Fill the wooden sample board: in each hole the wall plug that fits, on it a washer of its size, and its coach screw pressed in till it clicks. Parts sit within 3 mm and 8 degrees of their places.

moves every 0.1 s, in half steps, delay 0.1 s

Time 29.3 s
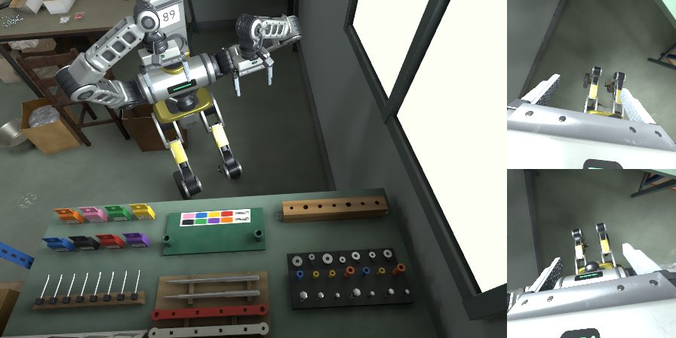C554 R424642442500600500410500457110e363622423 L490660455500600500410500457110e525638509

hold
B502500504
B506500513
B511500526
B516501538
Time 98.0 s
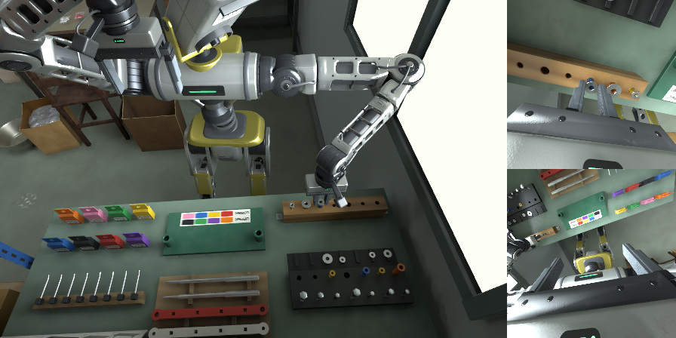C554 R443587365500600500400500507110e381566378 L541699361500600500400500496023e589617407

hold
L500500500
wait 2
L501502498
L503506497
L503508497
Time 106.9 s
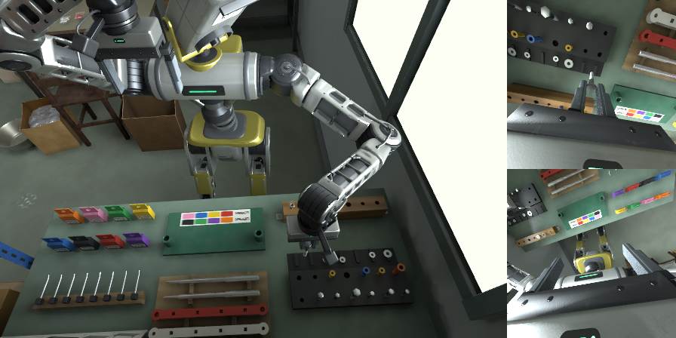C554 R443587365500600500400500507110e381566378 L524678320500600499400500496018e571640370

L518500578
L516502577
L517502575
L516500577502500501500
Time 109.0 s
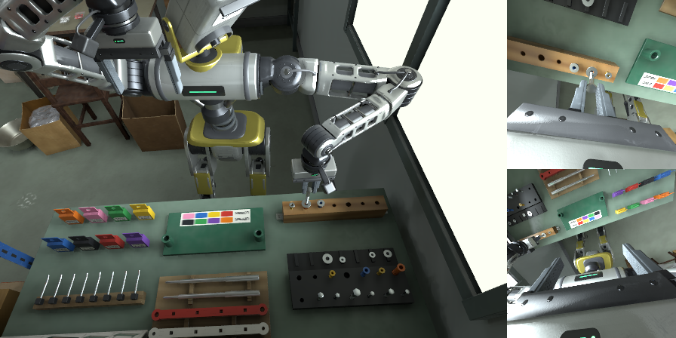C554 R443587365500600500400500507110e381566378 L530681360500600500400500496018e588624403

L500506500
L500506500
L500508500
L500508500
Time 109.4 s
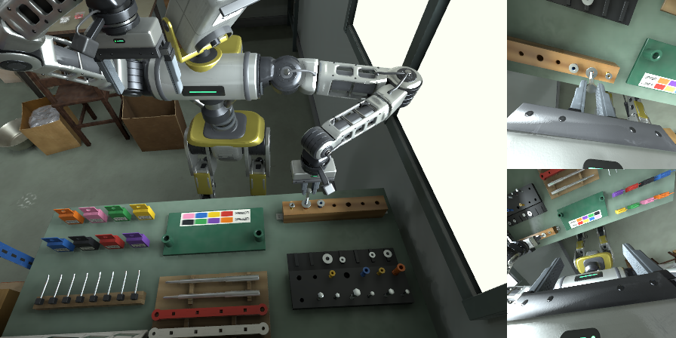C554 R443587365500600500400500507110e381566378 L530683361500600500400500496018e588624402

L500510500
L500512500
L500498500
L500494500
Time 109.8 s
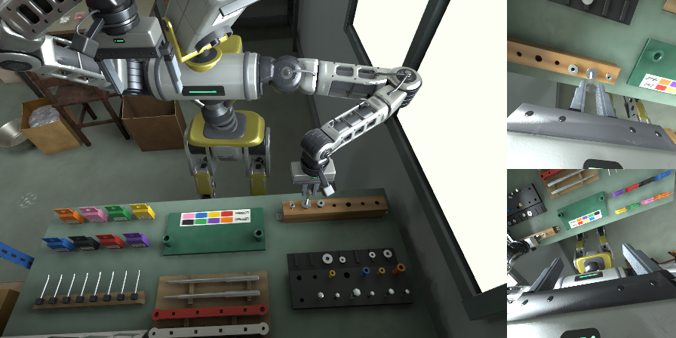C554 R443587365500600500400500507110e381566378 L530684360500600500400500496018e588625402

hold
hold
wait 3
L500504500
L500508500
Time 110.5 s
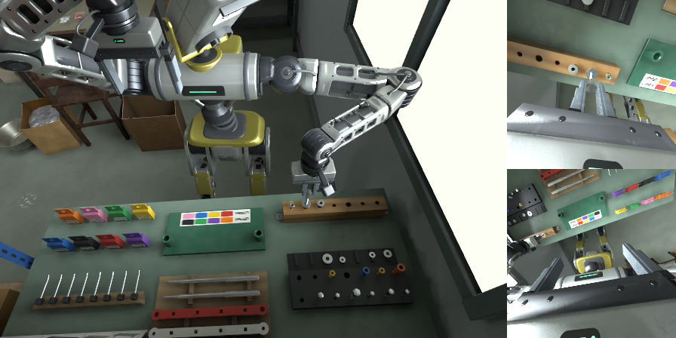C554 R443587365500600500400500507110e381566378 L530684360500600500400500496018e588624402

L500508500
L500510500
L500514500
L500516500
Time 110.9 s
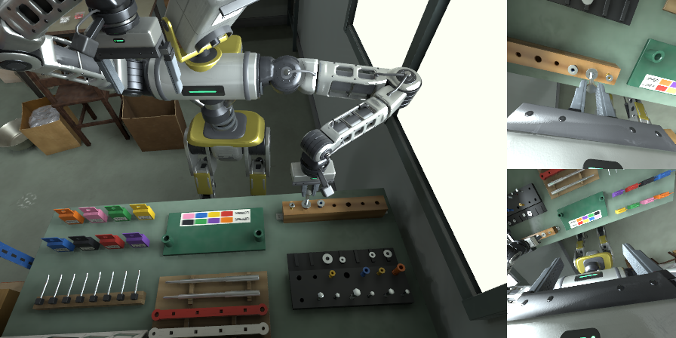C554 R443587365500600500400500507110e381566378 L530685360500600500400500496018e588625402

L500518500
L500518500
L500500500
hold
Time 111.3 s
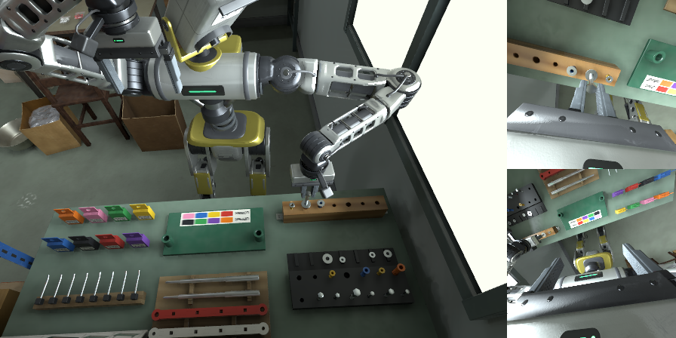C554 R443587365500600500400500507110e381566378 L529686360500600500400500496019e588625402

hold
hold
hold
hold
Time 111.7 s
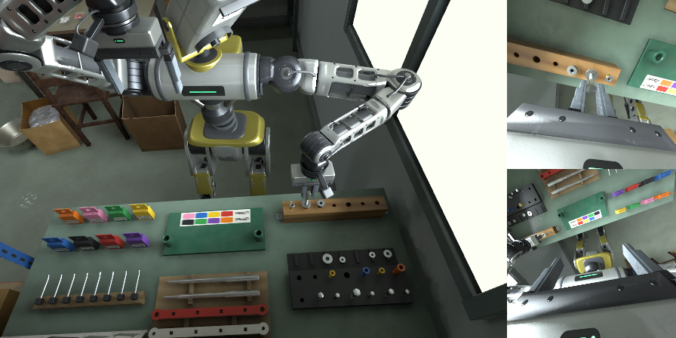C554 R443587365500600500400500507110e381566378 L530686360500600500400500496018e588625402

hold
L502496501
hold
L500496500
L500496500
hold
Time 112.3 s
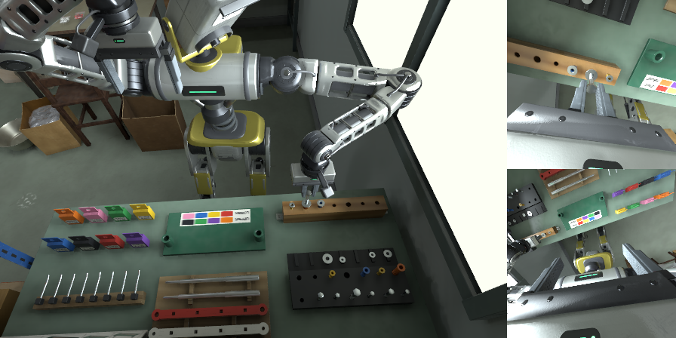C554 R443587365500600500400500507110e381566378 L530686360500600500400500496018e588625402

hold
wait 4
L500504500
L500506500
L500506500
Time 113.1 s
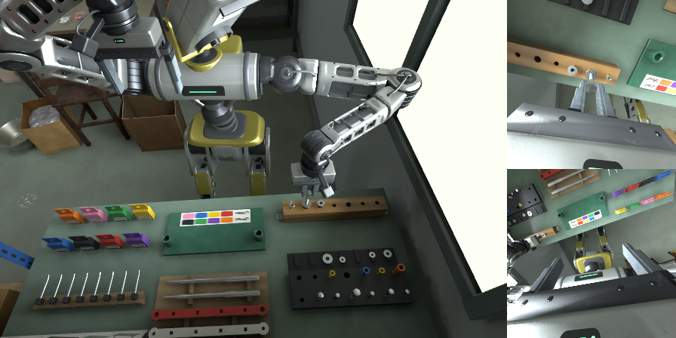C554 R443587365500600500400500507110e381566378 L530686360500600500400500496018e588625402

L500506500
L500506500
L500508500
L501512498
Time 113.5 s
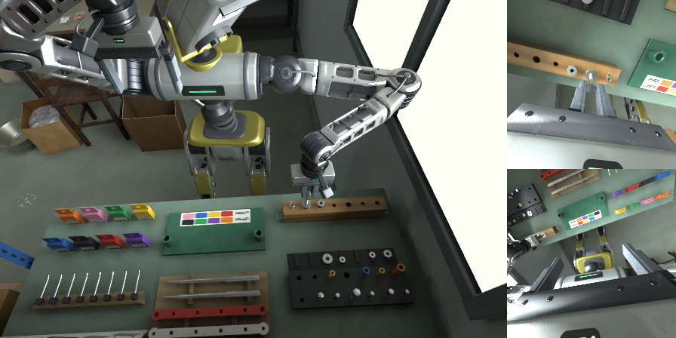C554 R443587365500600500400500507110e381566378 L530686360500600500400500496018e588625402

L501514498
L502500501
hold
hold
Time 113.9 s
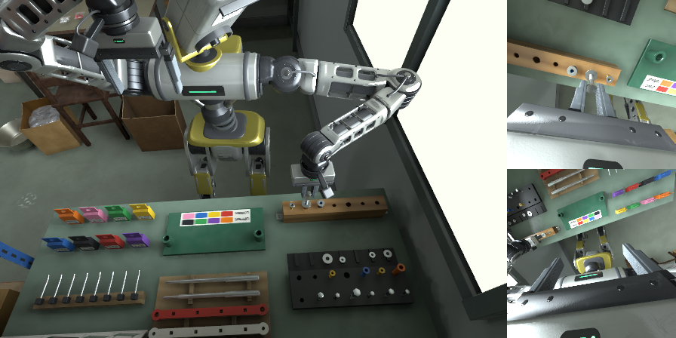C554 R443587365500600500400500507110e381567378 L530686360500600500400500496018e588625402

hold
hold
hold
L500500500500500500515
L500500500500500500510
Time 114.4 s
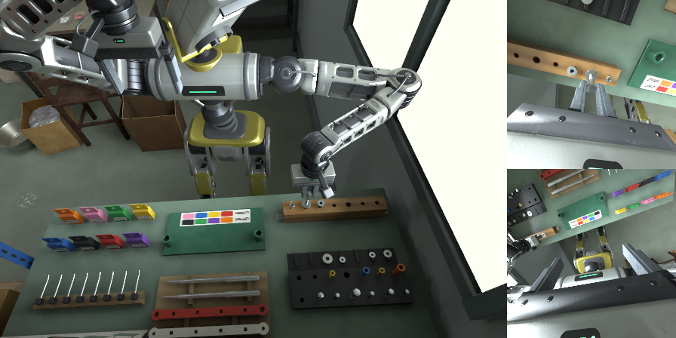C554 R443587365500600500400500507110e381566378 L530686360500600500400500496018e588625402

hold
hold
L500496500
L500488500
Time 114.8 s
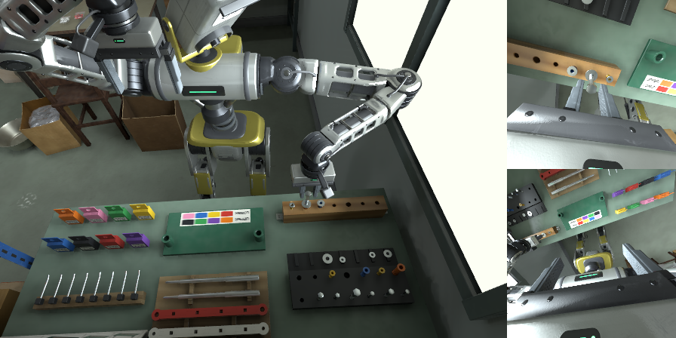C554 R443587365500600500400500507110e381566378 L530686360500600500400500496028e588625402

L501482490
L499482470
L502490449
L505498433
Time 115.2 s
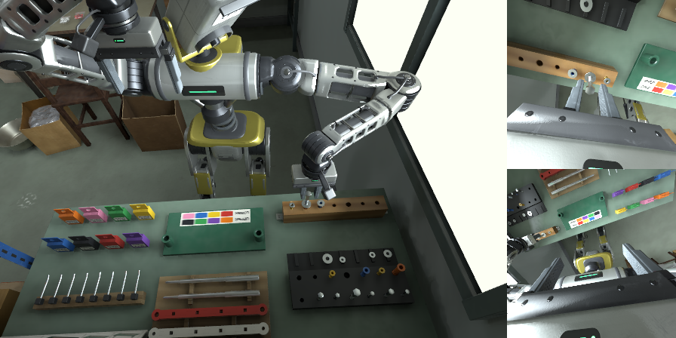C554 R443587365500600500400500507110e381566378 L530683356500600500400499496028e588626400

L507504424
L512510421
L516514422498500499496
L518516426
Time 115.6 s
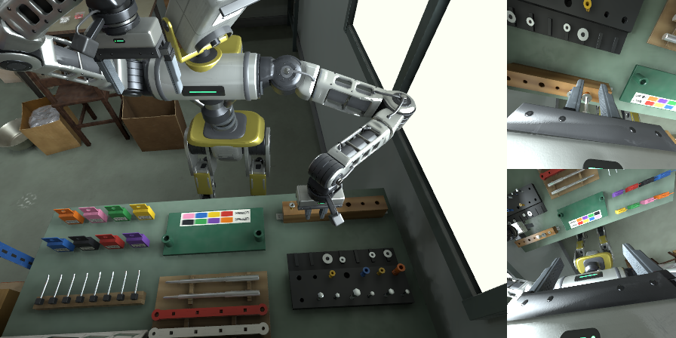C554 R443587365500600500400500507110e381566378 L533685337500600500400500496024e583635389

L519516425
L518518423500500500500
L519518425
L519516425
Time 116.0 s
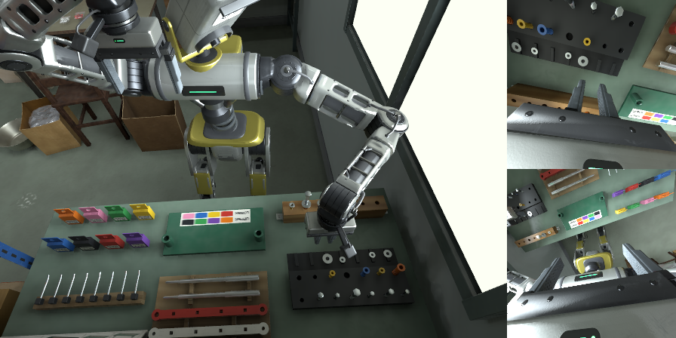C554 R443587365500600500400500507110e381566378 L537688320499600501400499496024e577641380

L517516425
L518518423
L518522426
L516528432
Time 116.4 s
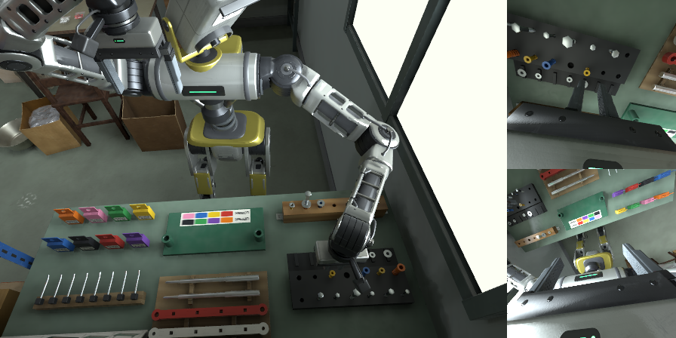C554 R443587365500600500400500507110e381566378 L541693304499600501400499496024e569644370

L512534442
L508538457
L505532473
L503522484
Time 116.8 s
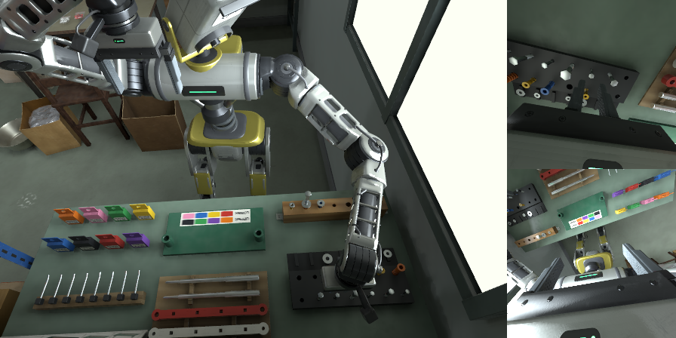C554 R443587365500600500400500507110e381566378 L543699295499600501400499496024e563645364

L501514493
hold
hold
hold
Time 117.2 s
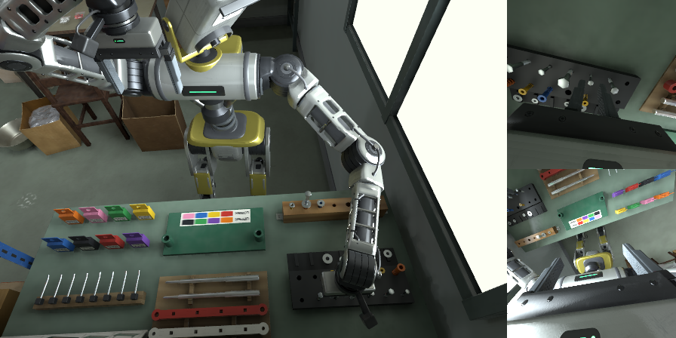C554 R443587365500600500400500507110e381566378 L543702293500600500400500496024e561646363

L501504498
L501510498e500496497
L500518500
L502520501
L502518501
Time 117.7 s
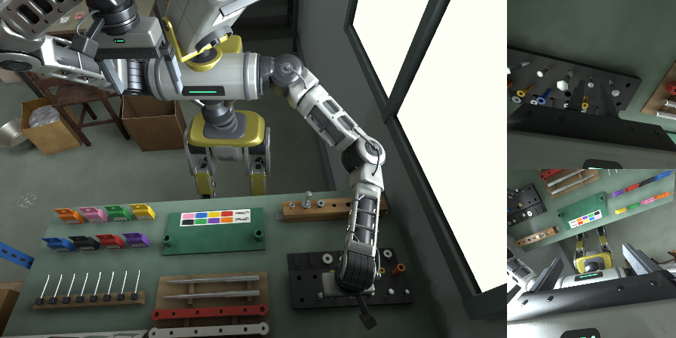C554 R443587365500600500400500507110e381566378 L543704293500600500400500496024e561646363

L501510498
L498504499
hold
L500500500500500500476
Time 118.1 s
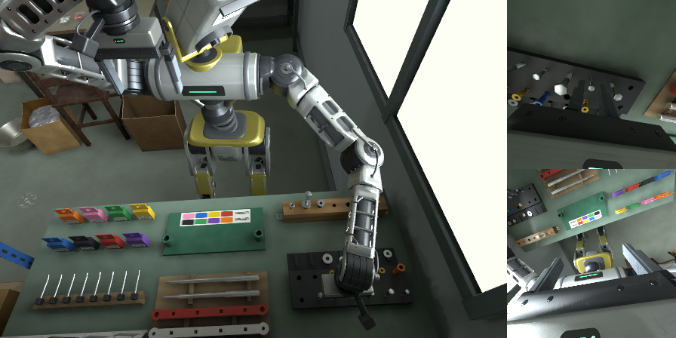C554 R443587365500600500400500507110e381566378 L543707293500600500400500496024e560647363

hold
hold
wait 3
L500494500
L500484500
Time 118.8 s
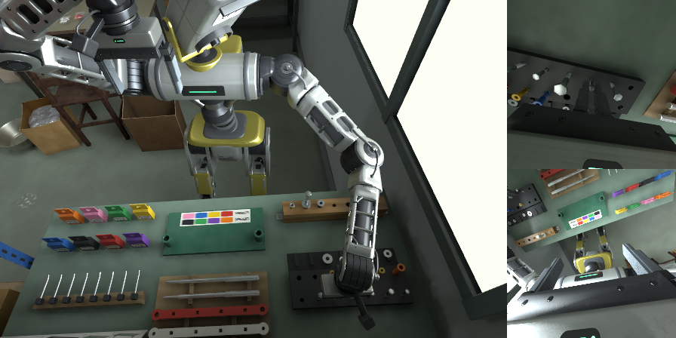C554 R443587365500600500400500507110e381566378 L543707293500600500400500496010e561647363

L501472498
L500464500
L499454502
L499444504
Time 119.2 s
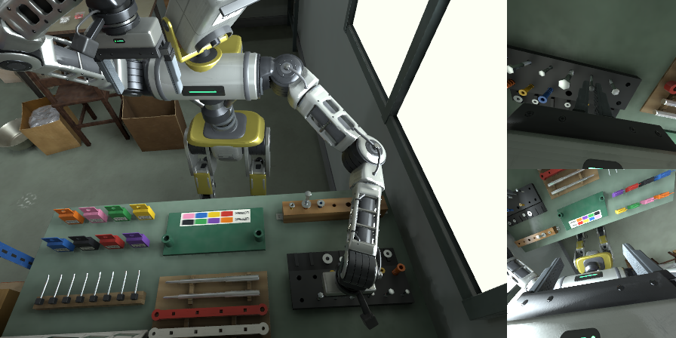C554 R443587365500600500400500507110e381566378 L543701293500600500400500496010e561645363

L499440517
L497442534
L491454550
L485470561
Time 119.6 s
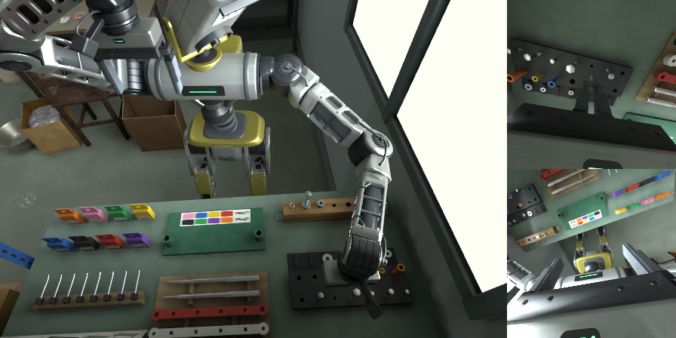C554 R443587365500600500400500507110e381566378 L543688297500600500400500496010e566641365

L477484567
L470494569
L466500568e527494533
L466502568
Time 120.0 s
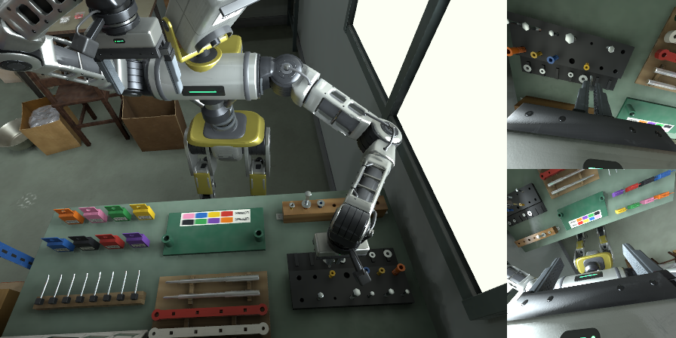C554 R443587365500600500400500507110e381566378 L538684311500600500400500496010e573641373

L467502566
L466500565
L466500565
L467502566
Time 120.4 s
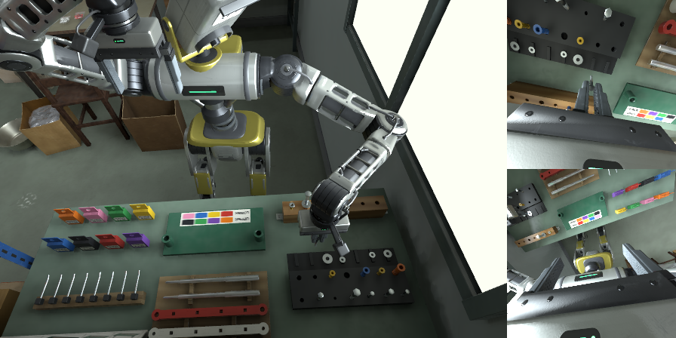C554 R443587365500600500400500507110e381566378 L530684326500600500400500496010e577639380

L468502565
L467500566
L470500566
L474502567
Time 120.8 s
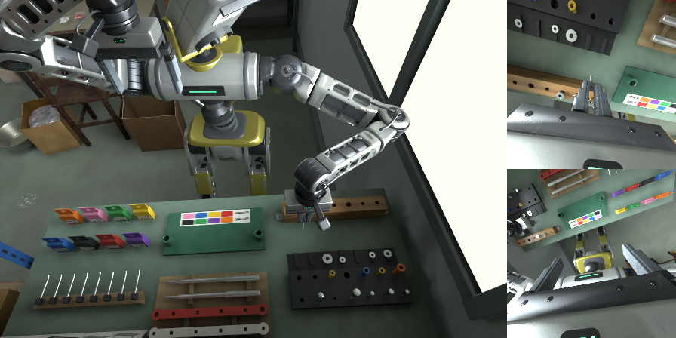C554 R443587365500600500400500507110e381566378 L523684340500600500400500496010e580639384

L485504564
L493506557
L495504546
L496504536500500500500
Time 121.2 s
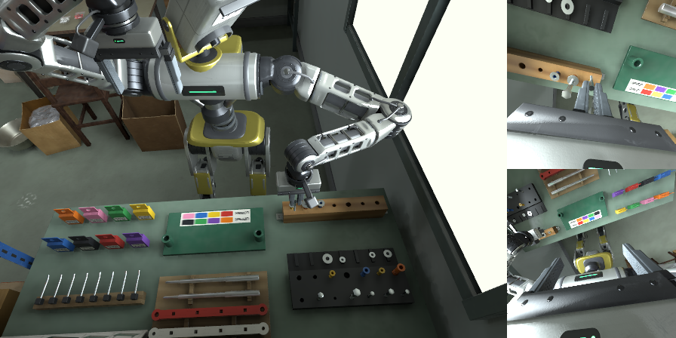C554 R443587365500600500400500507110e381566378 L519685354500600500400500496010e582637389

L498502524
L500502516
hold
hold
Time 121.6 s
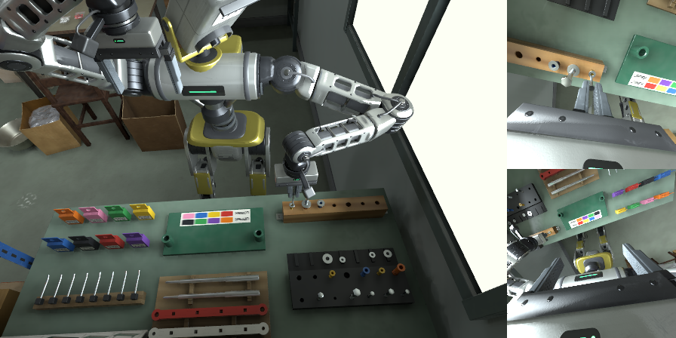C554 R443587365500600500400500507110e381566378 L519685360500600500400500496010e584636391

hold
L498500499
L497502500
L497502500
L497504500
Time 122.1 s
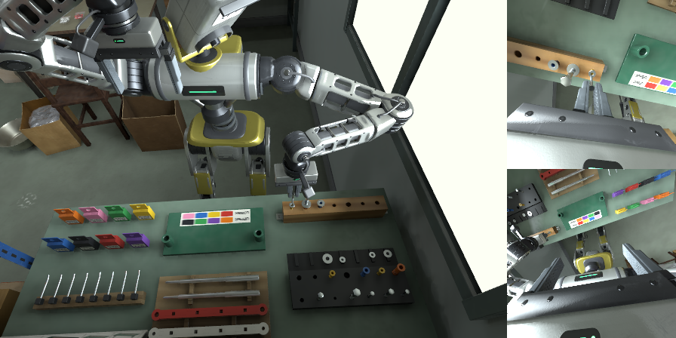C554 R443587365500600500400500507110e381566378 L518686360500600500400500496010e583636391

L498504499
L500506500
L500506500
L500506500
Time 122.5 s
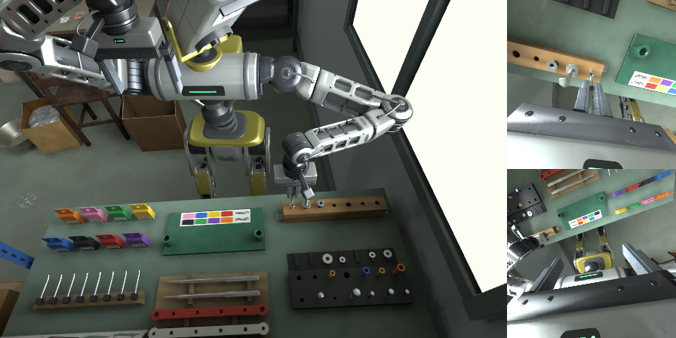C554 R443587365500600500400500507110e381566378 L518687360500600500400500496010e583637391

L500506500
L500508500
L500508500
L500506500
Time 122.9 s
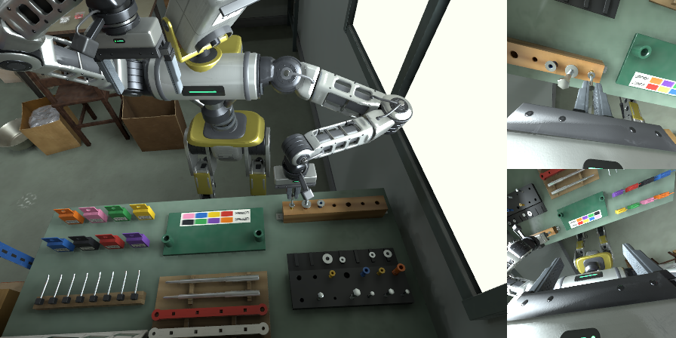C554 R443587365500600500400500507110e381566378 L518688360500600500400500496010e583637391

L500504500
hold
hold
hold
L501502498
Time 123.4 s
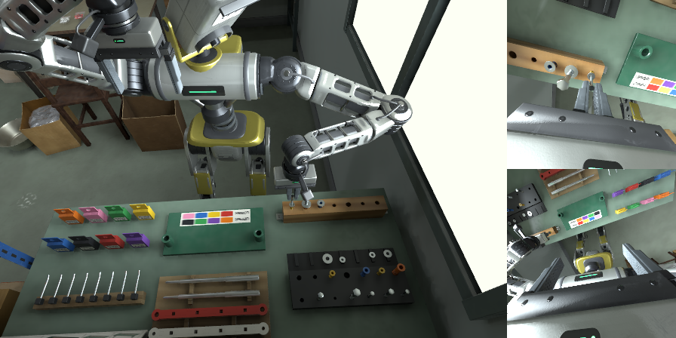C554 R443587365500600500400500507110e381566378 L518689360500600500400500496010e583638391

L500504497
L500508497
L500510500
L500510500
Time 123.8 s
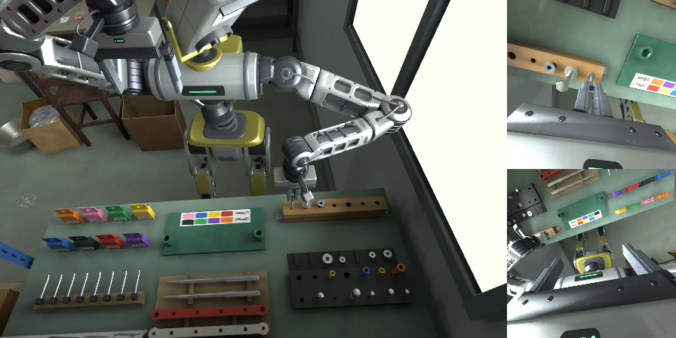C554 R443587365500600500400500507110e381566378 L518690360500600500400500496010e583638391

L500510500
L500512500
L500514500
L500514500
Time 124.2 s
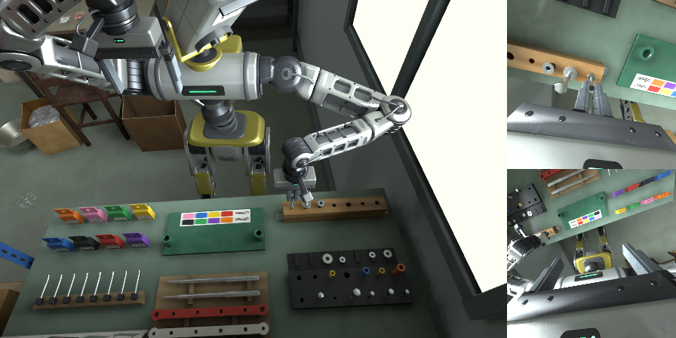C554 R443587365500600500400500507110e381566378 L518691360500600500400500496010e583638391

L502514501
L502516501
L502518501
L500500500
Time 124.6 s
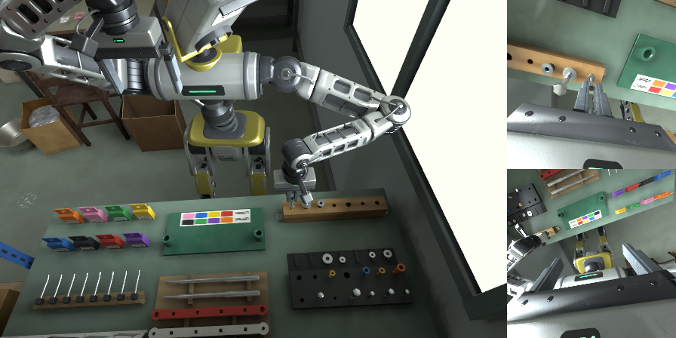C554 R443587365500600500400500507110e381566378 L518692360500600499400500496011e583639391

hold
hold
hold
hold
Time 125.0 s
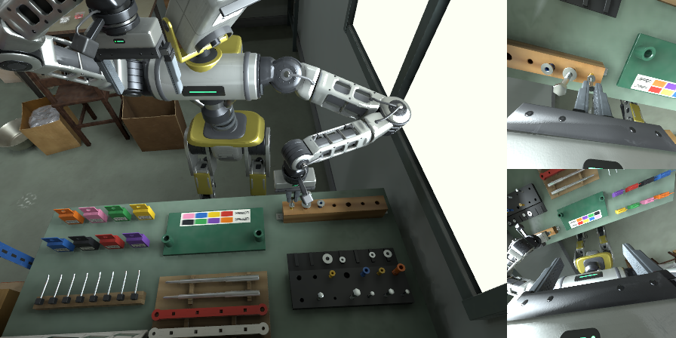C554 R443587365500600500400500507110e381566378 L518692360500600500400500496010e583639391

hold
L500500500500500500514
L502500501500500500513
hold
hold
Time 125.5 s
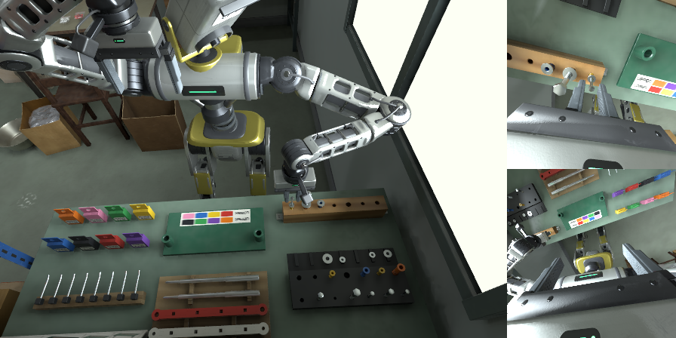C554 R443587365500600500400500507110e381566378 L518692360500600500400500496023e583639391

L498496499
L500488497
L501482493
L501482477
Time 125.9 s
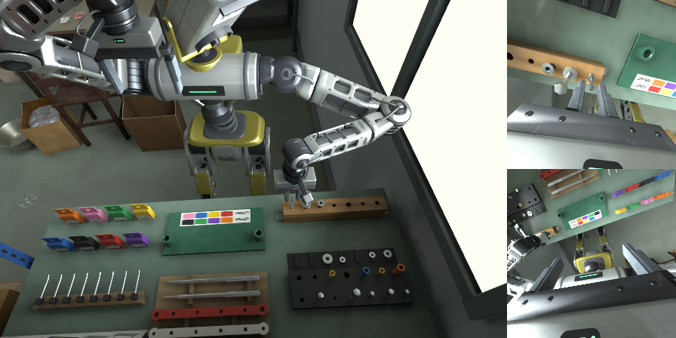C554 R443587365500600500400500507110e381566378 L518691360500600500400500496023e583638391

L501486456
L505494439
L507502427
L512506424
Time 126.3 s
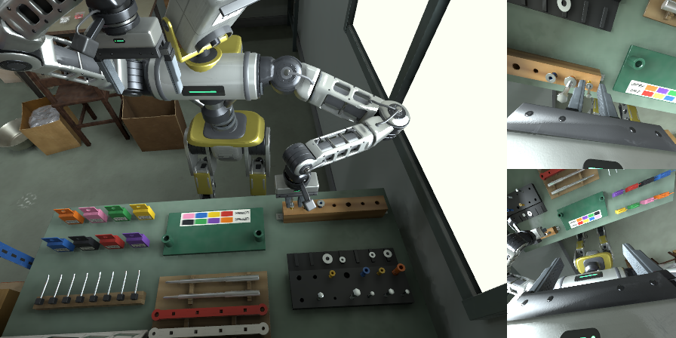C554 R443587365500600500400500507110e381566378 L519688349500600500400500496023e580641385

L516508422498500499504
L518508423
L518506426
L520506427500500500500
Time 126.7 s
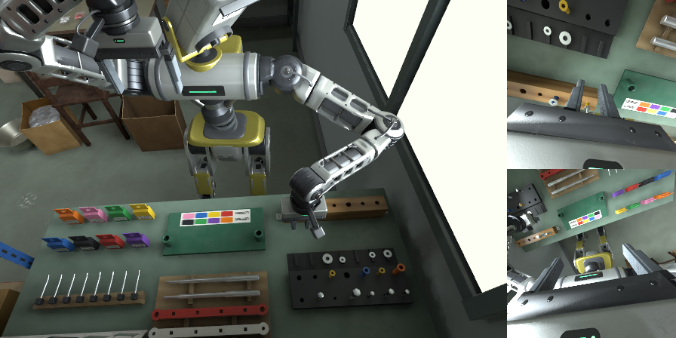C554 R443587365500600500400500507110e381566378 L522689334500600500400500496027e576643380

L520508427
L518510426
L518510426
L518510426
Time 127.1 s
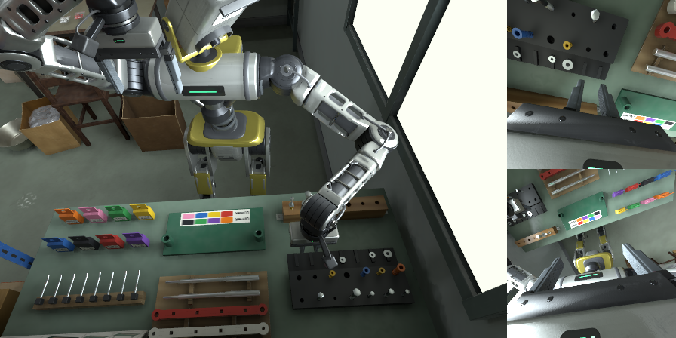C554 R443587365500600500400500507110e381566378 L526691318500600501400500496027e571645373

L520512427
L520516427
L516520432
L509524447
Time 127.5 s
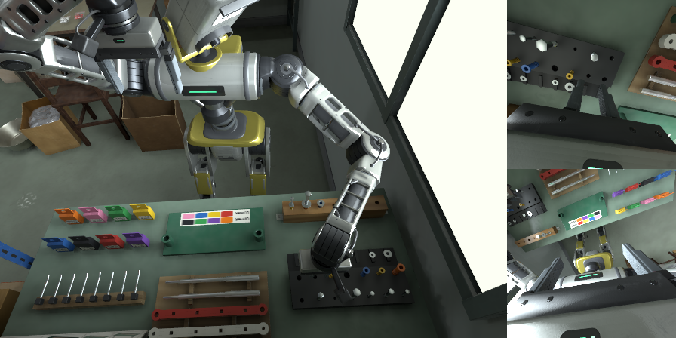C554 R443587365500600500400500507110e381566378 L531694302500600501400500496027e564646365

L504524464
L503520479
L500512487
L500506494
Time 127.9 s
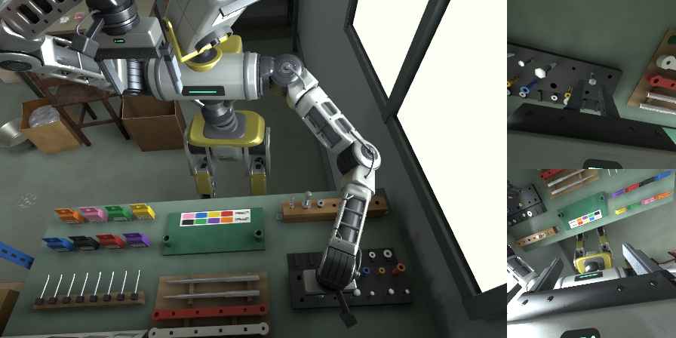C554 R443587365500600500400500507110e381566378 L532699293500600501400500496027e557647360

hold
hold
L500504500
L497510500
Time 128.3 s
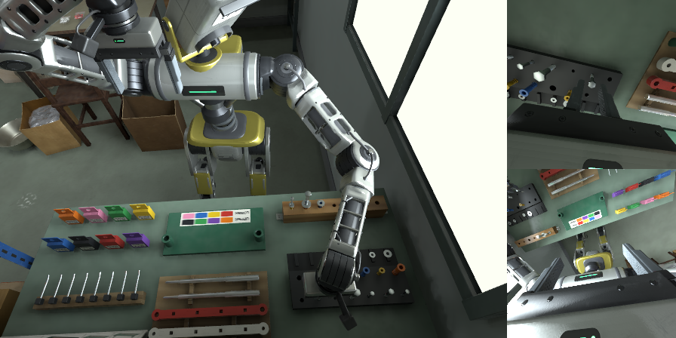C554 R443587365500600500400500507110e381566378 L532700292500600500400500496027e557647360

L497516500
L499518502
L500514500
L500510500
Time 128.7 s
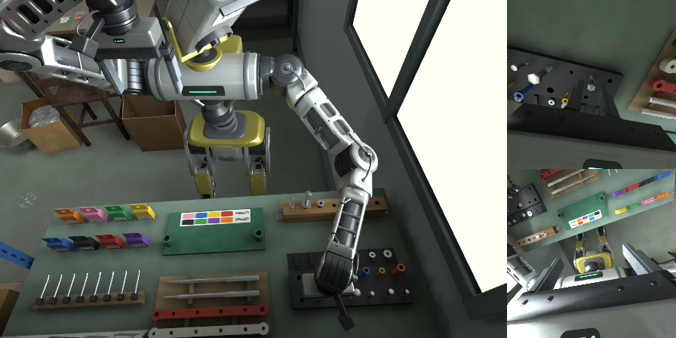C554 R443587365500600500400500507110e381566378 L532703293500600500400500496027e556648360

hold
hold
L498500499500500500473
hold
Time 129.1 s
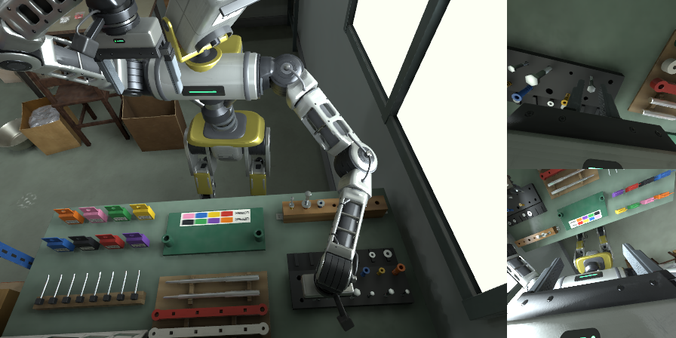C554 R443587365500600500400500507110e381566378 L532704293500600500400500496027e556649360

hold
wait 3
L500492500
L502482501e508486499
L502470501
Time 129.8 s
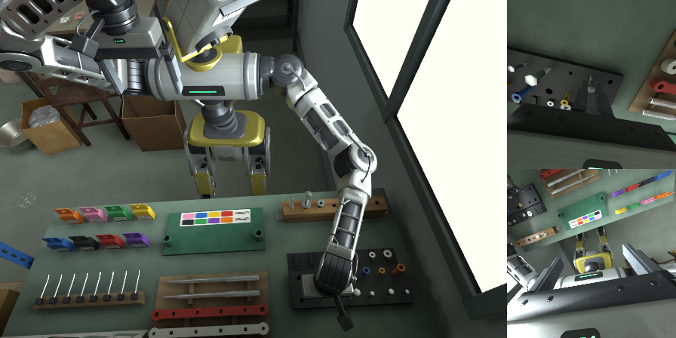C554 R443587365500600500400500507110e381566378 L531703292500600500400500496014e556648360

L500462500
L500450503
L499440510
L501438527
